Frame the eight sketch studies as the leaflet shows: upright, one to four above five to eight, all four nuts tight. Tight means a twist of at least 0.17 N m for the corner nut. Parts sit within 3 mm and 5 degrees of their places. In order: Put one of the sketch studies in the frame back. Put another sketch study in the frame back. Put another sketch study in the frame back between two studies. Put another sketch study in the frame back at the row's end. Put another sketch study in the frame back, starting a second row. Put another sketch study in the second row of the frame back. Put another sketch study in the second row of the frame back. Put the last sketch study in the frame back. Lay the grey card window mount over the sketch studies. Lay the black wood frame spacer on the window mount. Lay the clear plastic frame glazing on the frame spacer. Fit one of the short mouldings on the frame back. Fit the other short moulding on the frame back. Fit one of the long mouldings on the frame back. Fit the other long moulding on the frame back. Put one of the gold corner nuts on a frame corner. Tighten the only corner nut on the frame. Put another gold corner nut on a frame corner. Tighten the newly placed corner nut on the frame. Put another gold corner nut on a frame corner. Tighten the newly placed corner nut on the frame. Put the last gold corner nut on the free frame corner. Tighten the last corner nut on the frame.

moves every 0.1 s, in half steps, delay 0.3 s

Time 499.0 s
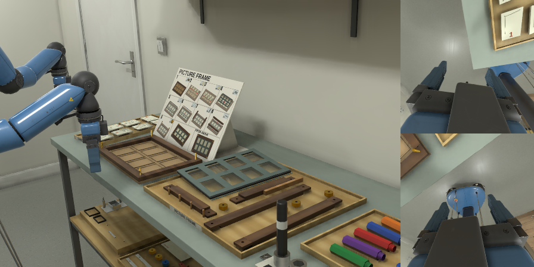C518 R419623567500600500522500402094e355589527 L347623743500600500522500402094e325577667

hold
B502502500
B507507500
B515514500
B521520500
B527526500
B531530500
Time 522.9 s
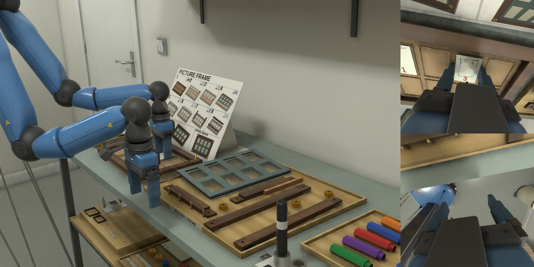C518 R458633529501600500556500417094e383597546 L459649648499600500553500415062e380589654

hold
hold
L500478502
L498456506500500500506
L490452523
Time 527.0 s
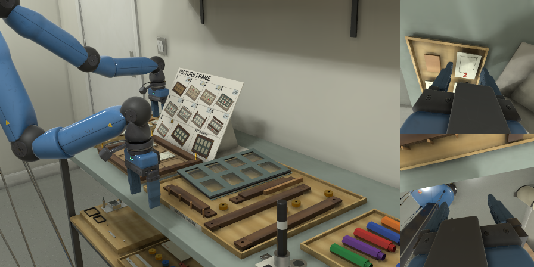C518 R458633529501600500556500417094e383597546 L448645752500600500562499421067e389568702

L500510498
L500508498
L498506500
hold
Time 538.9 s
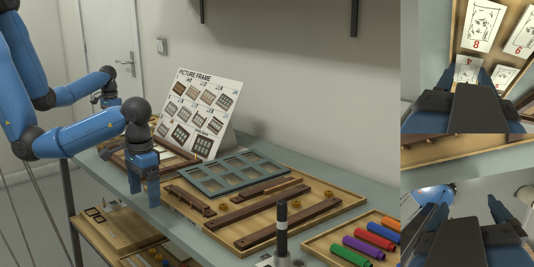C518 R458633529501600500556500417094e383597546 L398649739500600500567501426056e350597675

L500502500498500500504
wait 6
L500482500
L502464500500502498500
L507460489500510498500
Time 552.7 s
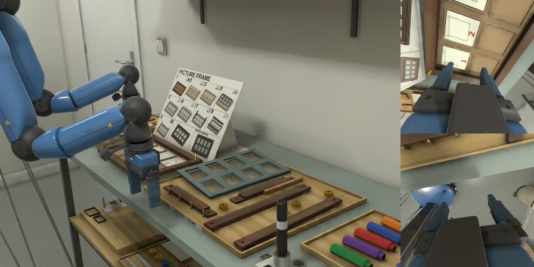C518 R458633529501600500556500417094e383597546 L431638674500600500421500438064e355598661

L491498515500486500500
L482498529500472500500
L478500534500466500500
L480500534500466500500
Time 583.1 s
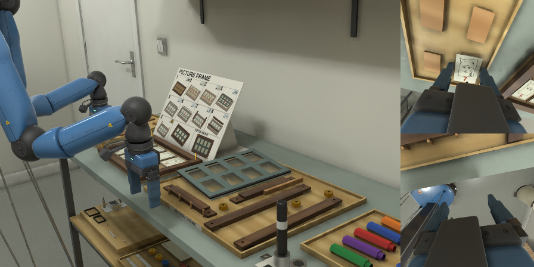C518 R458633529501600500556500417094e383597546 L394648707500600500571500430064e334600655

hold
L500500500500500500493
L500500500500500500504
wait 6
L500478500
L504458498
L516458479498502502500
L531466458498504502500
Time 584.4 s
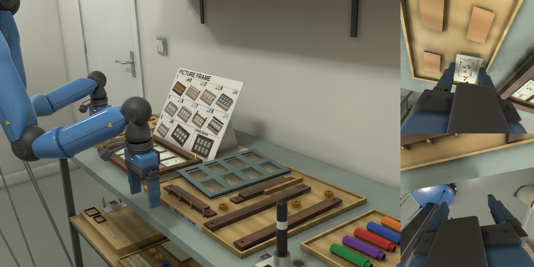C518 R458633529501600500556500417094e383597546 L394648707500600500571500430055e334600655

L544478443500506500500
L551490434500506500500
L551494432498506500500
L549496430498506498500
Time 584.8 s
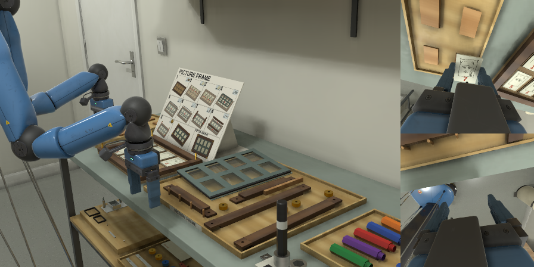C518 R458633529501600500556500417094e383597546 L398640702500600500570500429055e335600657

L547498426498506498500
L549500424498506500500
L549502424500506500500
L547502424500508498500
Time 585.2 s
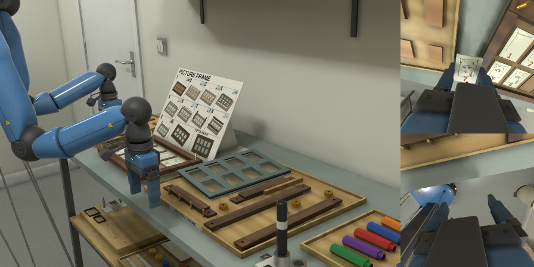C518 R458633529501600500556500417094e383597546 L409638687499600500566501425055e338600658

L547502426498508498500
L547502428498506500500
L549500426498506500500
L549500424498506498500
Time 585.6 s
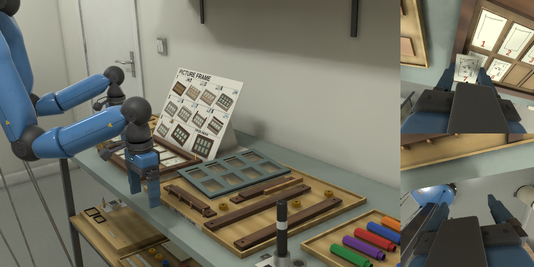C518 R458633529501600500556500417094e383597546 L419638670500600501562501422055e343600658

L545500424500506498500
L543500427500506500500
L543506433498508500500
L542514441
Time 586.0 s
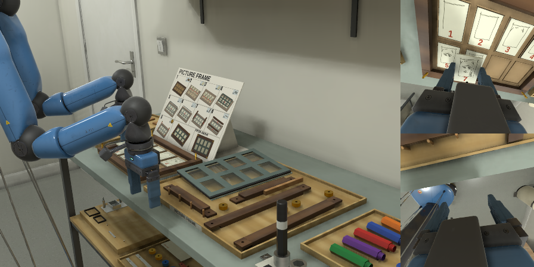C518 R458633529501600500556500417094e383597546 L430639653500600500559500419055e352599656

L527524464498504498500
L509532487
L500522500
L498506502500500500500
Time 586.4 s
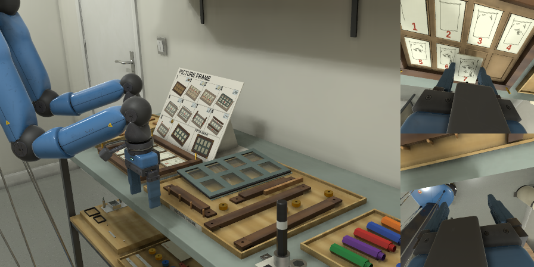C518 R458633528501600500556500417094e383597546 L439641638499600500555500416055e362596652

hold
hold
hold
L500502500
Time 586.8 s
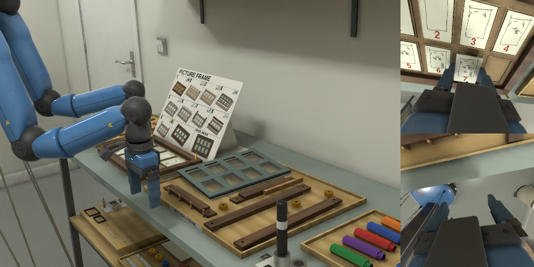C518 R458633529501600500556500417094e383597546 L440645636500600499554500416055e363596652

L500506500
L502508498
L502510498
L502512498
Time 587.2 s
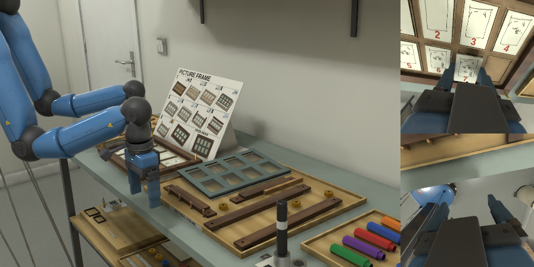C518 R458633528501600500556500417094e383597546 L440645636500600500554500416055e363596652

L500510500
L500508500
L498510498
L500508498
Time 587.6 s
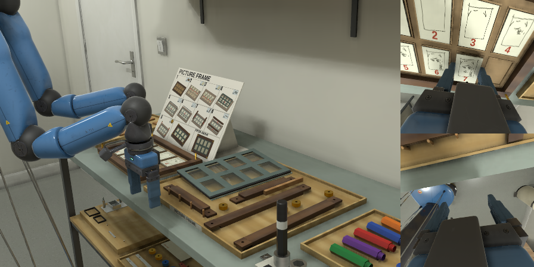C518 R458633529501600500556500417094e383597546 L441648636500600500554500416055e363596652

hold
L500500500
hold
hold
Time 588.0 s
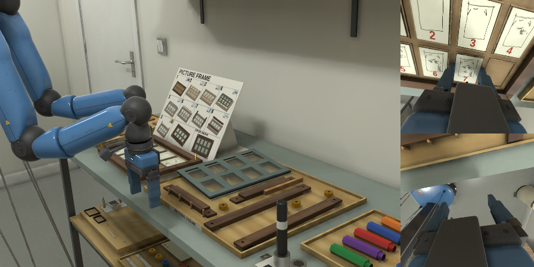C518 R458633529501600500556500417094e383597546 L440649636500600500554500416055e363596652

hold
hold
hold
L500500500500500500514
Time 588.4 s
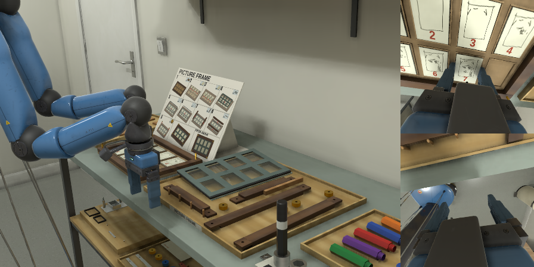C518 R458633529501600500556500417094e383597546 L440649636500600500554500416055e363596652

L500500500500500500505
hold
hold
L500500502
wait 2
L500500500
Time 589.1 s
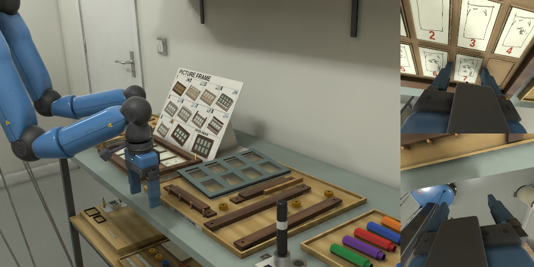C518 R458633529501600500556500417094e383597546 L440649636500600500554500416063e363596652

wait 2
L500480500
L500458506500500500504
L494452525
L485458543500498500500
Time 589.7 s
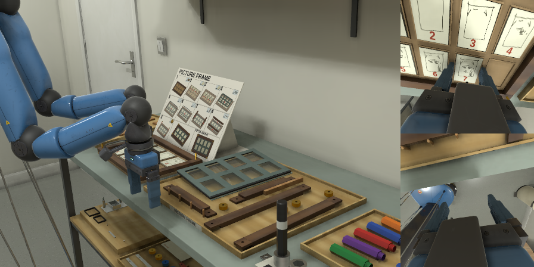C518 R458633529501600500556500417094e383597546 L440649636499600500554500416060e363596652

L477474562
L471490574500498500500
L474500580
L474502580502498500500
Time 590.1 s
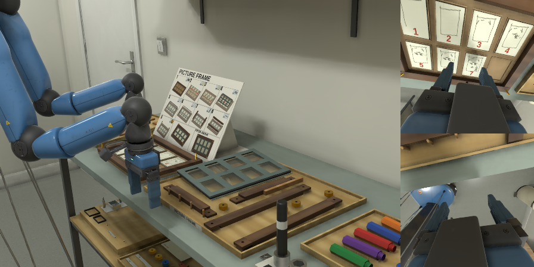C518 R458633528501600500556500417094e383597546 L439639643500600499554499416065e362596653

L472500580502496500500
L470498578
L470498578
L470500580502498502500
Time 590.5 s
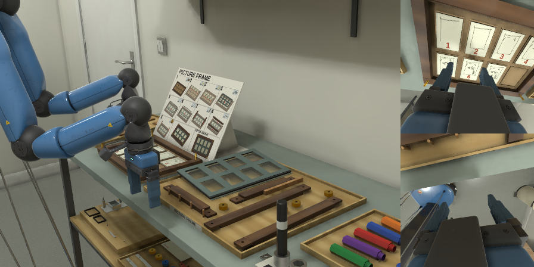C518 R458633529501600500556500417094e383597546 L433639661501600499556499417064e356598658

L470502582502496502500
L470500582500496500500
L472500582
L472502582502498500500
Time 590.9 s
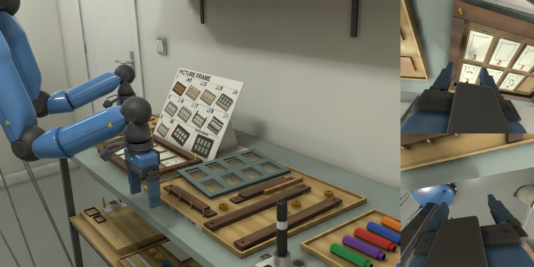C518 R458633529501600500556500417094e383597546 L426639679500600500557500418064e351599660

L476502582
L482502584502498500500
L490500585500496500500
L496496585
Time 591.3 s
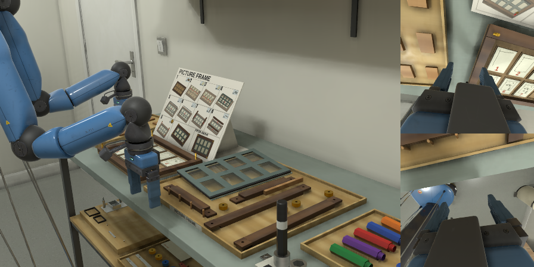C518 R458633529501600500556500417094e383597546 L420639697500600499559499419064e350599663

L496496587502498502500
L495496589502498502500
L494496587502498500500
L494498585502496500500
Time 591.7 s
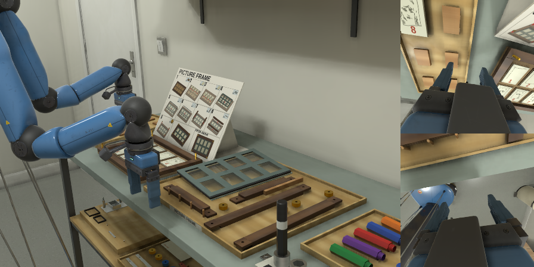C518 R458633529501600500556500417094e383597546 L418639716501600499560499420064e354597670

L494500583
L494500583500498500500
L496506581
L498514574502498500500
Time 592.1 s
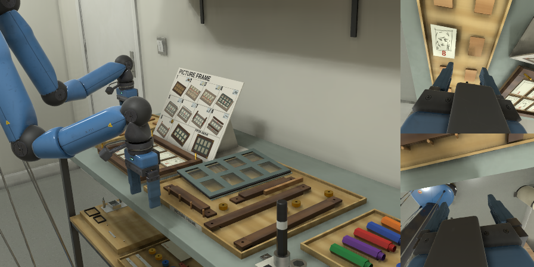C518 R458633529501600500556500417094e383597546 L417639736500600500562500422064e360594680

L497524546502498500500
L499532514
L500522500
hold
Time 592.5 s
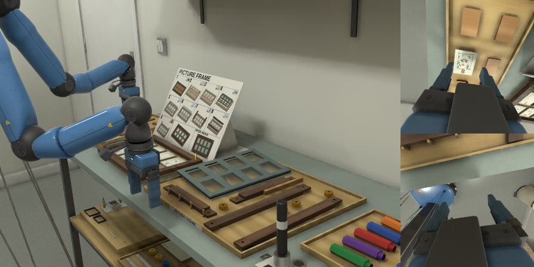C518 R458633529501600500556500417094e383597546 L417641753500600500563500423064e365588691

hold
hold
L498502498
L496504496
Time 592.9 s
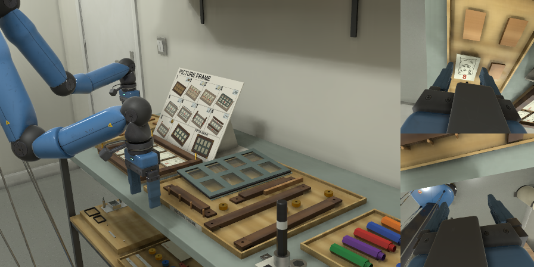C518 R458633529501600500556500417094e383597546 L417645753500600500563500423064e365588692

L494506496
L494508496
L496512496
L498512498
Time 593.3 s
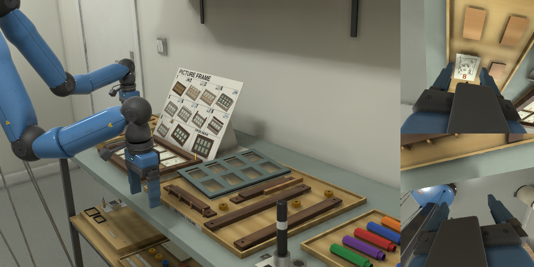C518 R458633529501600500556500417094e383597546 L416646753500600500563500423064e365588692

L500510498
L500506500
hold
hold
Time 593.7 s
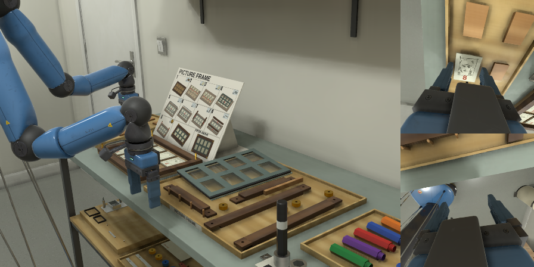C518 R458633529501600500556500417094e383597546 L415648752500600500563500423064e364589691

hold
L500500500500500500486
hold
hold
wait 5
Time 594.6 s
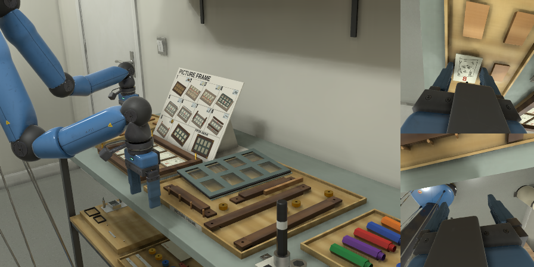C518 R458633529501600500556500417094e383597546 L415649752500600500563500423064e364589691

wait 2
L498498500500500500493
L498498500500500500504
hold
L500500498
hold
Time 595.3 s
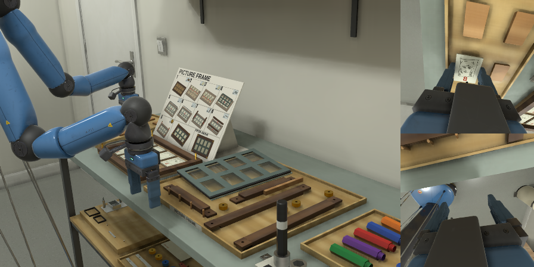C518 R458633529501600500556500417094e383597546 L415649752500600500563500423055e364589691

L500500500
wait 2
L500478502
L502460496
L506458469
L508466439
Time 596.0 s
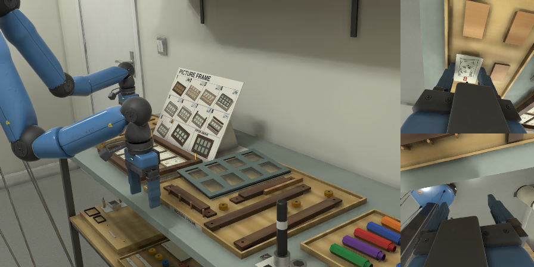C518 R458633529501600500556500417094e383597546 L415649752500600500563500423055e364589691

L510480419500502500500
L509494409498504500500
L507500409
L506500413498502500500
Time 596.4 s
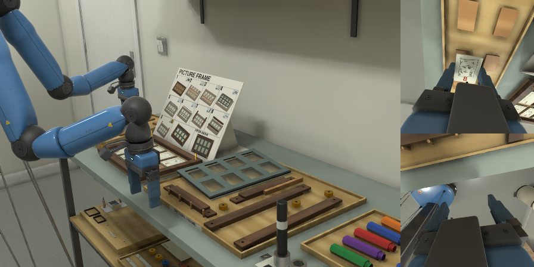C518 R458633529501600500556500417094e383597546 L416640746500600500563500423055e363591687

L508498413500502500500
L507496411500502500500
L509498411
L511502411498502500500
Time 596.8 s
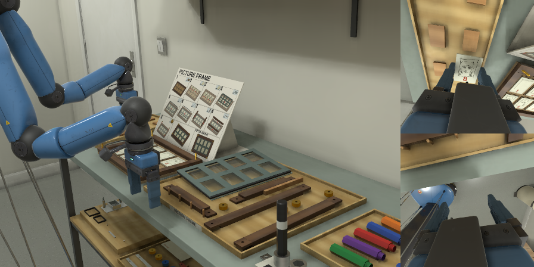C518 R458633528501600500556500417094e383597546 L418639726500600500562500421055e358595676

L514502413
L518502412498502500500
L526502412498504500500
L532500411
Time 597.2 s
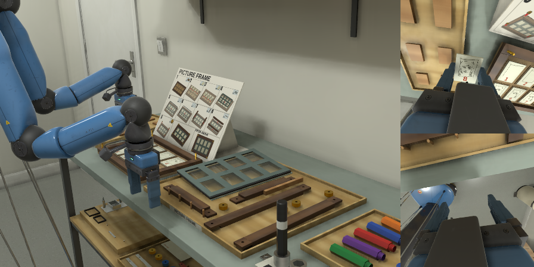C518 R458633529501600500556500417094e383597546 L420639706500600500561500420055e353598667

L532500417
L532500421500502500500
L534500421
L536500417498502498500
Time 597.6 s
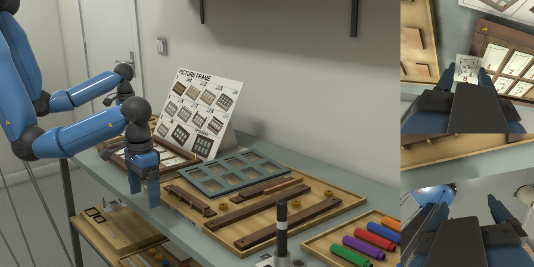C518 R458633529501600500556500417094e383597546 L425639686500600500559500419055e351599662

L534500417498504498500
L532498417
L532498421
L532498423498502500500
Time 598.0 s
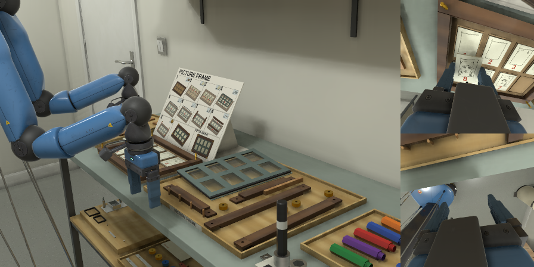C518 R458633529501600500556500417094e383597546 L432640668500600500558500418055e355598659

L532498421
L530498420500502500500
L530498418500504500500
L532500417
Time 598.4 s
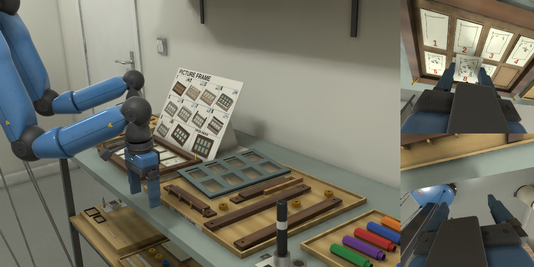C518 R458633529501600500556500417094e383597546 L439639650500600500556500417055e361596655

L532506419498502498500
L531514426
L519526452
L507530483
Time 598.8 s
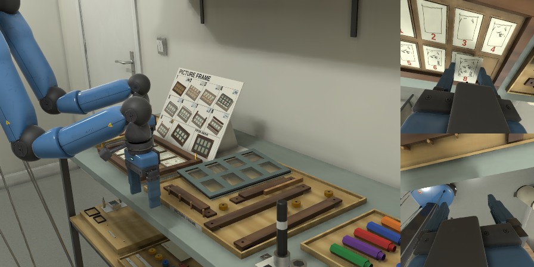C518 R458633529501600500556500417094e383597546 L446639632499600500555501416055e370593649

L500520498
L498506502500502500500
hold
L500500500
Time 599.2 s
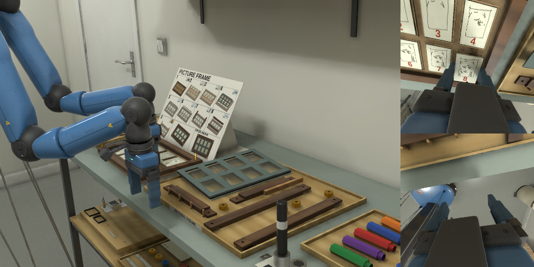C518 R458633528501600500556500417094e383597546 L450645620500600500554500416055e374591645

hold
L500502498
L498504498
L498506498
